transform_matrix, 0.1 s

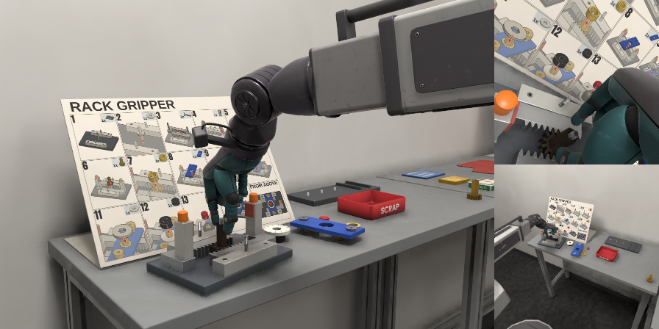R 701 27 72, 0 0 -100, 95 -30 0, 13, tips 15 25 122, 15 69 123, 6 36 87, -9 31 78, -18 32 70. Camera 165 490 280, 71 -69 -16, -70 -72 -1
matrix: 0.297 0.955 0.003 0.701 0.955 -0.297 -0.001 0.027 0.000 0.003 -1.000 0.072; gripper: 0.013; thumb: 0.015 0.025 0.122; index: 0.015 0.069 0.123; middle: 0.006 0.036 0.087; ring: -0.009 0.031 0.078; little: -0.018 0.032 0.070

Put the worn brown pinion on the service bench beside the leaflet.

matrix: 0.187 0.982 0.003 0.701 0.982 -0.187 -0.001 0.026 -0.001 0.004 -1.000 0.059; index: 0.015 0.070 0.123; little: -0.018 0.032 0.071
